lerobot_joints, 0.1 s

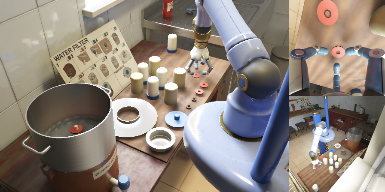R joints 28 61 -21 82 27 43 -73, 464 -358 30, -1 0 -100, 97 24 -1, 48, tips 0 -32 133, 28 16 132, -28 16 132. Torso joints 584. Base. Camera -144 671 805, 54 -57 -62, -73 -68 -1
{"j1.pos": 28.3, "j2.pos": 60.9, "j3.pos": -20.6, "j4.pos": 81.6, "j5.pos": 26.7, "j6.pos": 42.6, "j7.pos": -72.7, "grip.pos": 34, "thumb_x.pos": 0.0, "thumb_y.pos": -32.0, "thumb_z.pos": 132.8, "index_x.pos": 28.0, "index_y.pos": 16.0, "index_z.pos": 132.4, "middle_x.pos": -27.8, "middle_y.pos": 15.6, "middle_z.pos": 132.5, "t1.pos": 584.4, "forward.pos": 0.0, "left.pos": 0.0, "turn_left.pos": 0.0}

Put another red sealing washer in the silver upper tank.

{"j1.pos": 28.2, "j2.pos": 61.6, "j3.pos": -20.2, "j4.pos": 81.6, "j5.pos": 26.9, "j6.pos": 41.5, "j7.pos": -72.6, "grip.pos": 34, "thumb_x.pos": 0.0, "thumb_y.pos": -31.7, "thumb_z.pos": 133.3, "index_x.pos": 27.5, "index_y.pos": 15.9, "index_z.pos": 132.4, "middle_x.pos": -27.2, "middle_y.pos": 15.5, "middle_z.pos": 132.4, "t1.pos": 584.4, "forward.pos": 0.0, "left.pos": 0.1, "turn_left.pos": 0.0}
